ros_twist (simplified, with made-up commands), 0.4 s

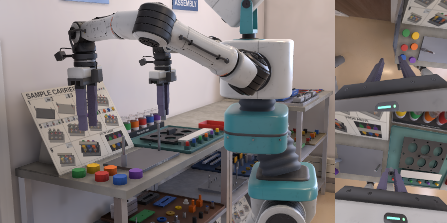R 412 -200 149, 0 -1 -100, -27 -96 1, 19. L 494 290 197, 0 0 -100, 0 -100 0, 53. Base. Camera -61 1422 446, 27 -95 -17, -96 -27 -2

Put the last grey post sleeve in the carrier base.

right_twist: {linear: {x: 0.006, y: 0.145, z: 0.004}, angular: {x: 0.00, y: 0.00, z: 0.00}}
right_gripper: {position: 0.000}
left_twist: {linear: {x: 0.000, y: 0.000, z: 0.000}, angular: {x: 0.00, y: 0.00, z: 0.00}}
left_gripper: {position: 0.053}
cmd_vel: {linear: {x: 0.000, y: 0.000}, angular: {z: 0.000}}
